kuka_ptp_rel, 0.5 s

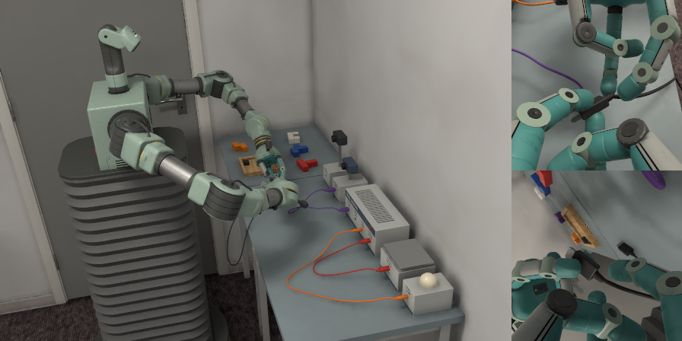R joints 69 52 -97 95 -40 42 -41, 488 -108 103, 6 90 -43, -90 -13 -41, 30, tips 0 28 102, 18 10 147, -18 10 147. L joints 82 26 -108 97 -82 24 -101, 497 -75 106, 7 -78 -62, -88 -34 33, 17, tips 0 -27 100, 14 -4 148, -6 -5 146. Torso joints 386. Base. Camera 172 -1721 1033, 14 88 -46, 98 -19 -7

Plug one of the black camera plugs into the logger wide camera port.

R: PTP_REL {A1 -0.13, A2 -0.39, A3 -0.08, A4 0.12, A5 0.01, A6 -0.63, A7 0.31}
R: GRIP(30.4)
L: GRIP(1.7)
